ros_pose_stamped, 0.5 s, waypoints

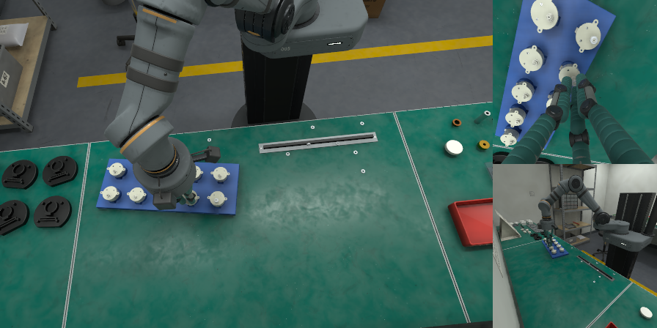R 520 -305 869, 0 0 -100, 54 84 0, 9. Base. Camera 754 -163 1528, -42 0 -91, 10 99 -4
pose: {position: {x: 0.5198, y: -0.3055, z: 0.8695}, orientation: {x: 0.280, y: 0.960, z: 0.000, w: 0.000}}
gripper: {position: 0.0090}
base: {forward: 0.0000, left: 0.0000, turn_left: 0.000}

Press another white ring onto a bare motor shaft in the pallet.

pose: {position: {x: 0.5178, y: -0.3059, z: 0.8659}, orientation: {x: 0.280, y: 0.960, z: 0.000, w: 0.000}}
gripper: {position: 0.0071}
